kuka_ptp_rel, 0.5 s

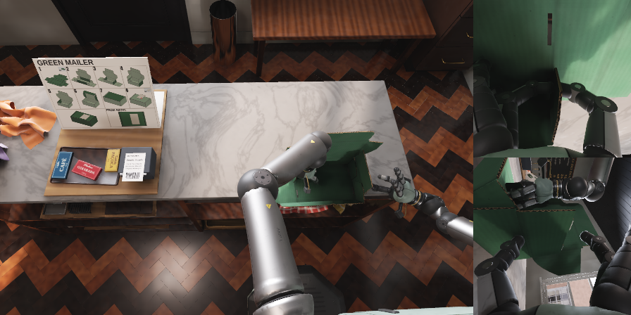R joints 24 51 -74 75 28 59 54, 513 -179 968, 39 91 17, -16 -12 98, 84, tips 0 -52 145, 23 102 129, 0 50 147, -23 102 130. L joints 74 12 -102 66 -71 -14 53, 575 81 867, 6 7 -100, 3 100 7, 0, tips 0 12 128, 23 -89 139, 0 -4 130, -23 -85 142. Torso joints 866. Base. Camera 200 338 1940, 40 -2 -92, -4 -100 1

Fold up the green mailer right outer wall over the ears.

R: PTP_REL {A1 -0.06, A2 -2.70, A3 0.36, A4 -3.29, A5 -0.11, A6 1.11, A7 -0.47}
R: GRIP(56.7)
R: SET_thumb({thumb_x 0.0, thumb_y 13.0, thumb_z -8.6})
R: SET_middle({middle_x 0.0, middle_y -17.4, middle_z -14.4})
